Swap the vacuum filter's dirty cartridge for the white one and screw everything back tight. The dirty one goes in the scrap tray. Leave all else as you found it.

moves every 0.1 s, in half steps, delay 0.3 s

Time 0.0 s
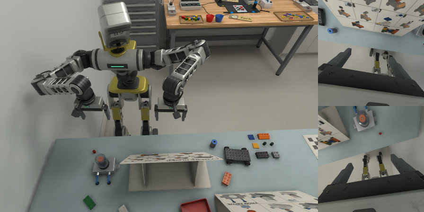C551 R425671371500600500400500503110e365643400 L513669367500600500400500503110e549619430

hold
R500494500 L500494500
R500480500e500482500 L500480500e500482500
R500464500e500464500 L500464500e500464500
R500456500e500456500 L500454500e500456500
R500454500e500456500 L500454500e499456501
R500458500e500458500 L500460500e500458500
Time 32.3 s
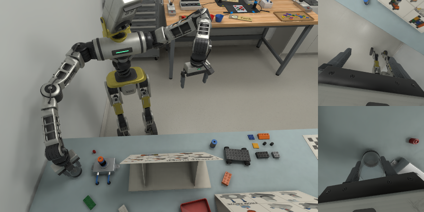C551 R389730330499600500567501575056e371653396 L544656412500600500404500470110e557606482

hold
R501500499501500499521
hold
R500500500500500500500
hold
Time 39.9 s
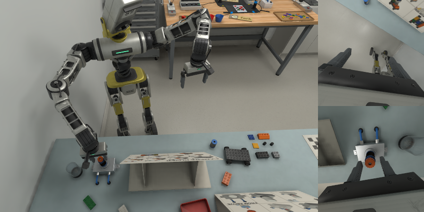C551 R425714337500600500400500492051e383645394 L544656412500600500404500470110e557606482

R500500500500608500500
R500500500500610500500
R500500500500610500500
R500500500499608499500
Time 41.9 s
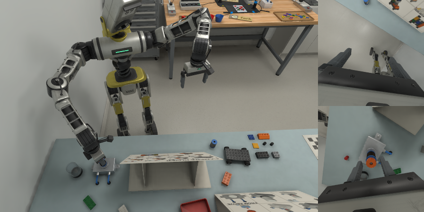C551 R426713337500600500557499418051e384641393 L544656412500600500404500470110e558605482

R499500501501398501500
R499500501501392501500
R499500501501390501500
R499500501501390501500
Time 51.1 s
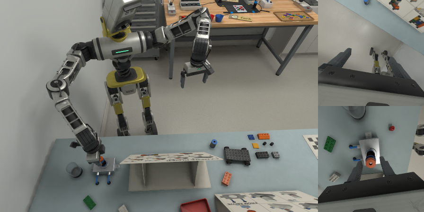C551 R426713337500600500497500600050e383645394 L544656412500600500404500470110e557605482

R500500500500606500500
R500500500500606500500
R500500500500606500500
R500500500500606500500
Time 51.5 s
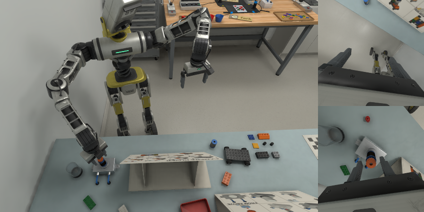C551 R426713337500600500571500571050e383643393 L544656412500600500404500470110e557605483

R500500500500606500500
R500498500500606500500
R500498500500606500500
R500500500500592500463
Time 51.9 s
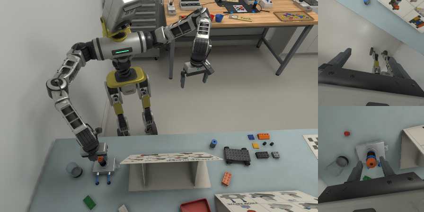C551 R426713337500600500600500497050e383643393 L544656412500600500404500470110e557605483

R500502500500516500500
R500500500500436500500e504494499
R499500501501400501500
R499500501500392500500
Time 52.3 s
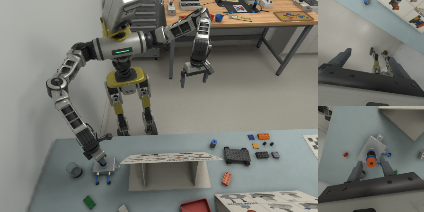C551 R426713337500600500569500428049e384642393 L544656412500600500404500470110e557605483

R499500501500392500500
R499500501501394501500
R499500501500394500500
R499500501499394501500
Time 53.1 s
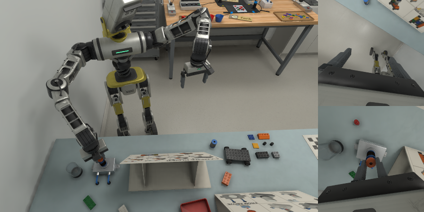C551 R426713337500600500580500560027e383643393 L544656412500600500404500470110e557605483

R499500501500394500500
R499500501499394501500
R499500501499394501500
R499500501500394500500
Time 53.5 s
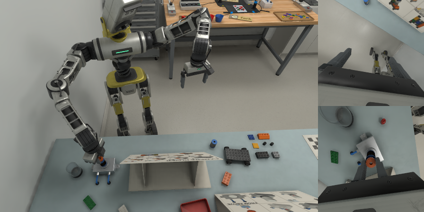C551 R426713337500600500511500599027e383645393 L544656412500600500404500470110e557605483

R499500501500394500500
R499500501500394500500e499494499
R499500501500394500500
R499500501500394500500
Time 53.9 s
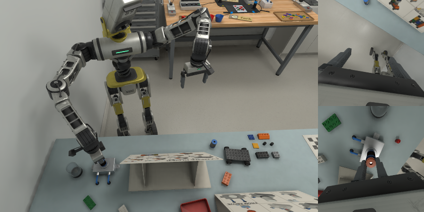C551 R426713337500600500435501576027e383645394 L544656412500600500404500470110e557605483

R499500501500394500500
R499498501499400501500
R499494501499438501500
R499490501501480501500
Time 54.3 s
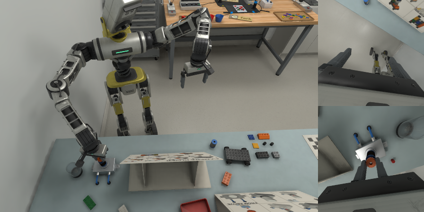C551 R426713337501600500400501506027e383645394 L544656412500600500404500470110e557605483

hold
hold
R500498500500500500500
hold
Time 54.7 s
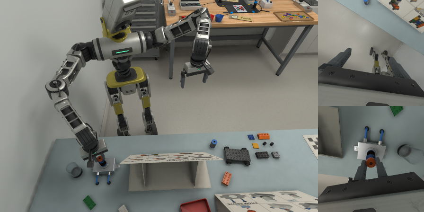C551 R426712337501600500409500459027e382645394 L544656412500600500404500470110e557605483

hold
R500476500
R501456504
R509464519
R517488536
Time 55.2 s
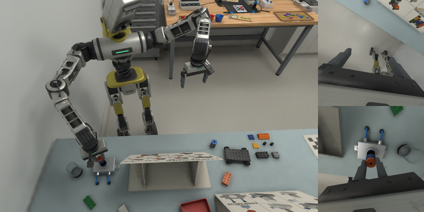C551 R426711337500600500409500459027e382645394 L544656412500600500404500470110e557605483

R526520555501502501500
R534546572
R532564579503500500500
R527570579
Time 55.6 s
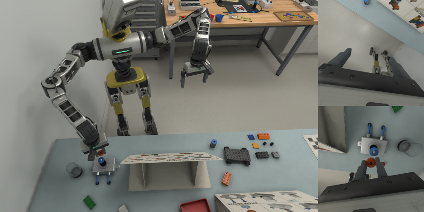C551 R428705343500600499409500459027e379641394 L544656412500600500404500470110e557605483

R520574574
R516572567499500499500
R510570543e501524501
R503568519
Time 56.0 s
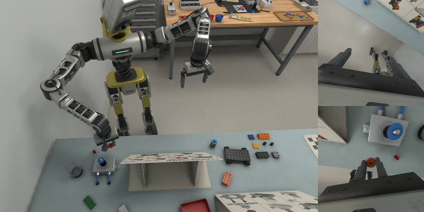C551 R435720360500600501409500459027e376646395 L544656412500600500404500470110e557605483

R501552504
R500534500
R499514499
hold
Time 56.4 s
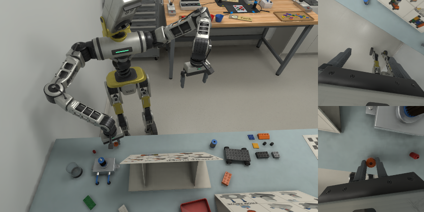C551 R437735368500600500409500459027e376652395 L544656412500600500404500470110e557605483

hold
R500502500500500500515
hold
hold
hold
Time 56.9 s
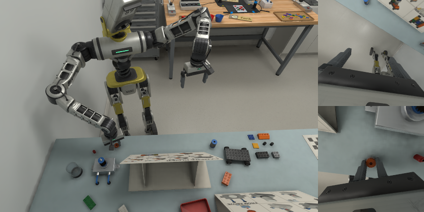C551 R437738368500600500409500459027e377654395 L544656412500600500404500470110e557605483

R500496500
R500474500500502500500
R499450496500504500510
R492434480500504500500
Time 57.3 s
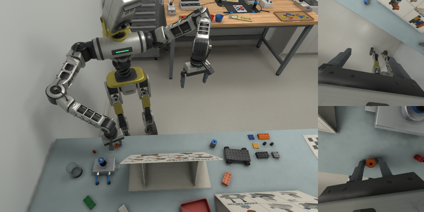C551 R437738368500600500409500459042e377654395 L544656412500600500404500470110e557605483

R485428463501506501500
R477428442503508503500
R470430429504506502500
R471430424501506501500
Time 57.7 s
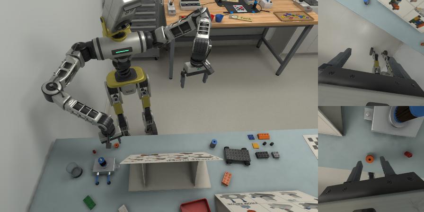C551 R435726365500600500408500462052e374650395 L544656412500600500404500470110e557605483

R473434424497508500500
R479448427496506498500
R480468437497506500500
R489502459
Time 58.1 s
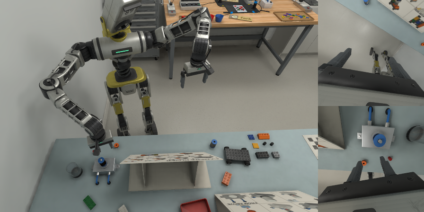C551 R429710349499600501406500467052e375644395 L544656412500600500404500470110e557605483

R495534480499504499500
R498558491499504499500
R499568496499504501500
R500556500
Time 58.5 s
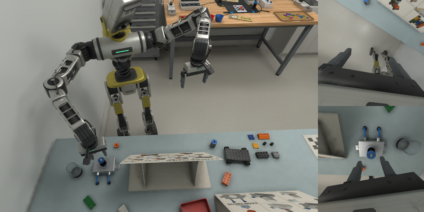C551 R426707338500600500404500470052e381642394 L544656412500600500404500470110e557605483

R501534501
R500514500
hold
hold
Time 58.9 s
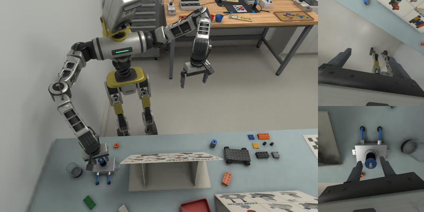C551 R426719337500600500404500473052e384649394 L544656412500600500404500470110e557605483

R500500500500500500466
hold
hold
hold
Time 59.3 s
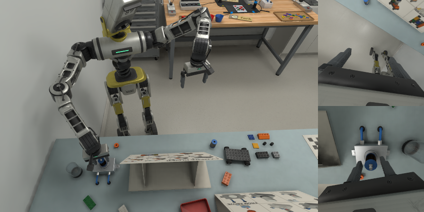C551 R426720337500600500404500473051e384650394 L544656412500600500404500470110e557605483

R500496500
R500476500
R500450500
R499426501
R499414501500502500500
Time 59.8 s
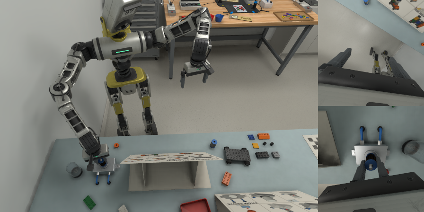C551 R426720337500600500404500473030e384650394 L544656412500600500404500470110e557605483

R494424500500506500500
R486444497501512499500
R461462487503522500500
R433476477501532501500e476484506
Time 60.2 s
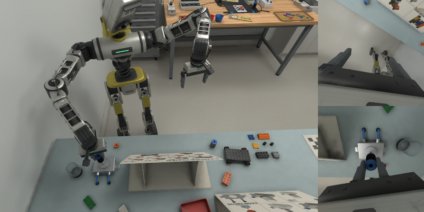C551 R426705337500600499404500473030e381643394 L544656412500600500404500470110e557605483

R413482474500538500500e466486507 Le501506499
R408480474500540500500
R406478475499540501500
R409478478499540501500
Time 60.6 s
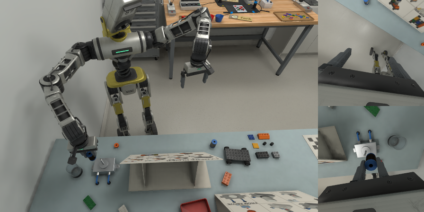C551 R417696335500600500401500489030e378638394 L544656412500600500404500470110e557605483

R427480483500532500500
R451486488500522500500
R475494493
hold
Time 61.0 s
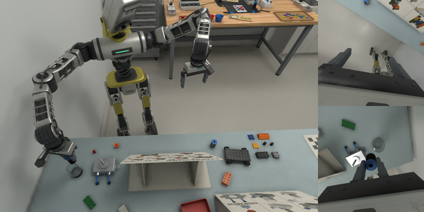C551 R396691329500600500402500520030e370636396 L544656412500600500404500470110e557606482

R500500500500500500500
hold
hold
B502500505
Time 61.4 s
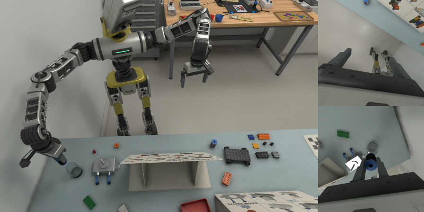C551 R390689327500600500405500530030e369636397 L544656412500600500404500470110e557606482

B507500513
B512500522
R503502497 B516501531
R504502499 L503502500 B520501540
B524501548
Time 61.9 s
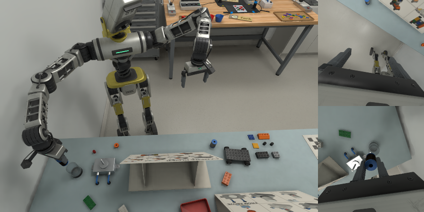C551 R393689326500600499404501528030e372636394 L546656413500600500405500469110e558606483

B528501555
R501500499 B531502561
L501500501 B533502567
R503498500 B535502572
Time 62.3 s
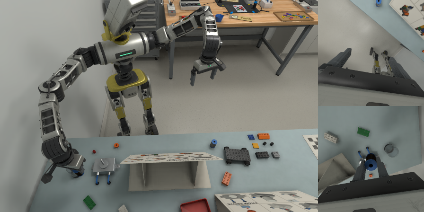C551 R417689313500600500401500517030e388636379 L559656418500600500409500458110e562606490

B537502575
B539503577
B540503579
B540503579
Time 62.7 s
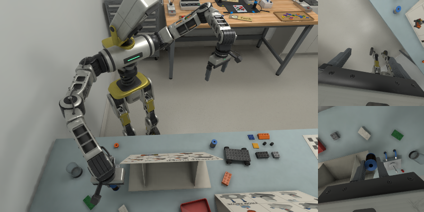C551 R461689299500600500400500496030e419636357 L578656430500600500420500440110e566606501

R501500501 B539503578
B538503577
B537503574
B535502570
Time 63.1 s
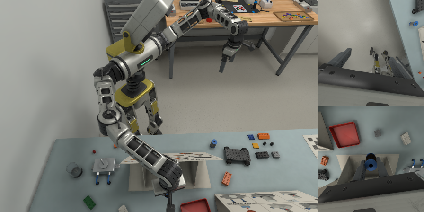C551 R515689293500600500404500472030e460636340 L597656449500600500437500422110e568606516

B532502564
B529502559
R497498500 B526501552
L500500500 B522501545
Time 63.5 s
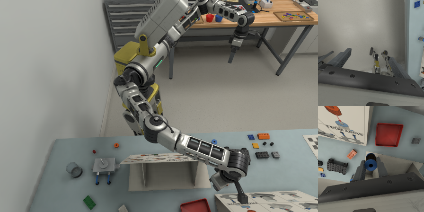C551 R566689301500600500413500451030e502636334 L610656472500600500456500410110e567606530

B518501537
R497500497 B514500528
L499500499 B510500519
R497500497 B505500510
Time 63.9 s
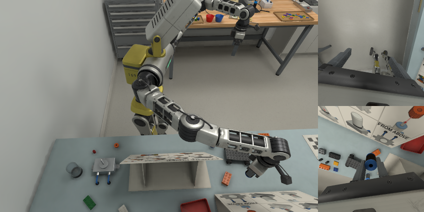C551 R601689314500600500422500437030e532636335 L616656489500600500472500404110e564606539

L500498497
R497498500
hold
hold
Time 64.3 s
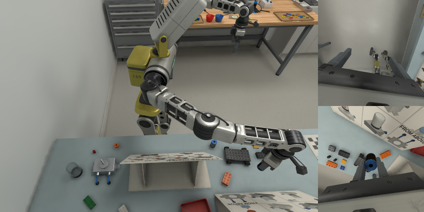C551 R614690320500600500426500432030e544636337 L618656496500600500478500402110e563606542

hold
R479506486
R456510473
R434514461501498501500
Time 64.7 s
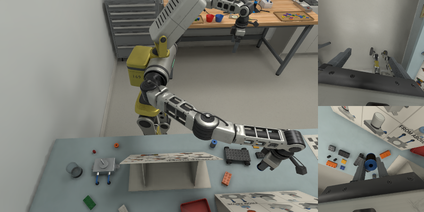C551 R613689319500600500426500432030e543636336 L618656495500600500478500402110e563605542

R417514454503498503500
R410512452506500503500
R408508454506500503500
R407504455504498504500
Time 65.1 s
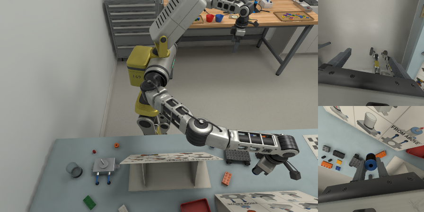C551 R605691314500600500427500432030e534636329 L618656495500600500478500402110e563605542

R406502457504498504500
R407504458
R405508459
R410520458499498501500
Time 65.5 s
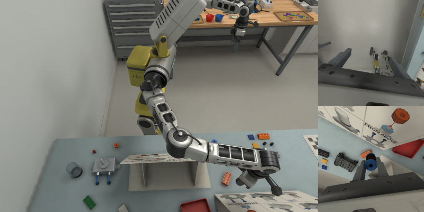C551 R584693304498600503427501431030e516638320 L618656495500600500478500402110e563605542

R417536460497498500500
R422550460497498497500
R425558460496498496500
R431566460
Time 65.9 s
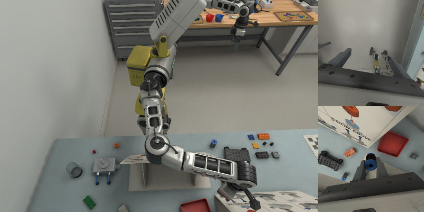C551 R563696294497600504428501431030e497641316 L618656495500600500478500402110e563605542

R439570464496500498500
R454572474
R468568483499500499500
R483566491
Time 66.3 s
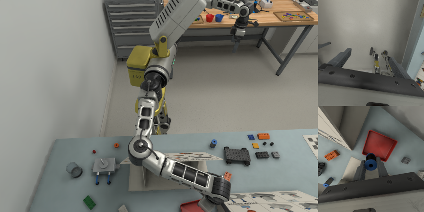C551 R547708286499600501429500430030e483645316 L618656495500600500478500402110e563605542

R496562496
R501546499
R500528500
R500512500
